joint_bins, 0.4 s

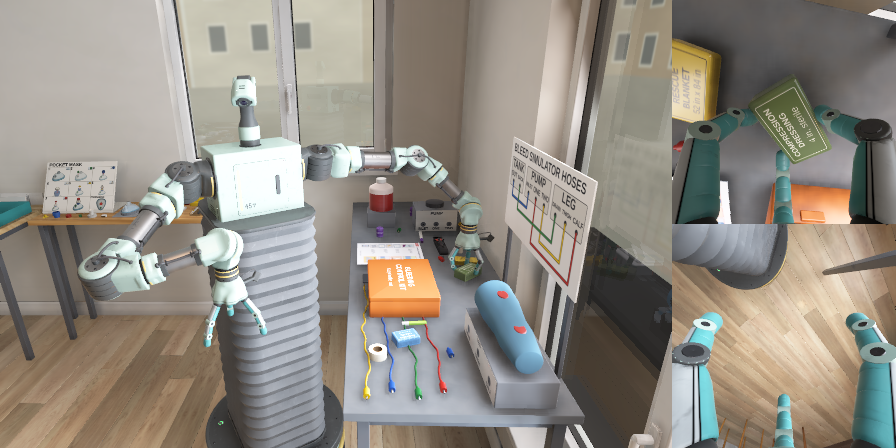R joints 59 46 -73 134 -153 124 -131, 343 -188 158, 0 0 -100, 99 -16 0, 142, tips 0 -82 147, 71 41 146, -71 41 147. L joints 70 86 -124 56 -67 54 -51, 219 749 39, 0 0 -100, 99 15 0, 68, tips 0 46 147, 33 -22 146, -34 -21 146. Torso joints 445. Base. Camera 1378 -407 828, -83 43 -35, 47 88 -3

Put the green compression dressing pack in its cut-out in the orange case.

128 128 128 128 128 128 128 255 128 128 128 128 128 128 128 128 128 152 162 170 213 22 174 200 92 128 128 128 129 127 128 128 128 128 128 128 128 128
